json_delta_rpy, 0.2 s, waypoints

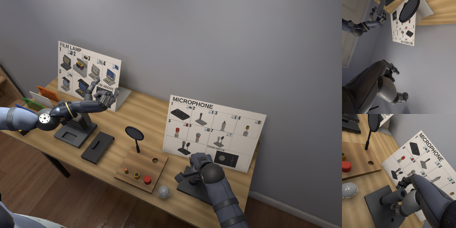R 515 -190 940, 0 -2 -100, 84 54 -1, 45, tips 15 16 125, 24 76 125, 7 77 126, -10 41 63, -21 40 57. L 558 199 1221, 95 0 31, -12 92 36, 39, tips 16 -10 124, 15 -84 125, 6 -43 74, -10 -40 66, -22 -40 59. Camera 136 -241 1776, 57 25 -78, 41 -91 1

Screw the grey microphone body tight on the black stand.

{"right": {"position": {"x": 0.7, "y": 1.1, "z": 0.9}, "rotation": {"roll": 0.9, "pitch": 0.1, "yaw": 22.3}, "thumb": {"thumb_x": 0.1, "thumb_y": -0.3, "thumb_z": 0.0}, "index": {"index_x": 0.4, "index_y": 0.0, "index_z": 0.0}, "middle": {"middle_x": 0.0, "middle_y": 0.1, "middle_z": 0.0}, "ring": {"ring_x": 0.0, "ring_y": -0.1, "ring_z": 1.8}, "little": {"little_x": 0.0, "little_y": 0.0, "little_z": 1.6}}, "left": {"position": {"x": 0.0, "y": 0.3, "z": -0.1}, "thumb": {"thumb_x": 0.2, "thumb_y": 0.1, "thumb_z": -0.1}, "index": {"index_x": 0.0, "index_y": 0.1, "index_z": 0.0}, "middle": {"middle_x": 0.0, "middle_y": 0.0, "middle_z": 0.1}, "ring": {"ring_x": 0.0, "ring_y": -0.5, "ring_z": -0.1}, "little": {"little_x": 0.1, "little_y": 0.0, "little_z": 0.1}}}
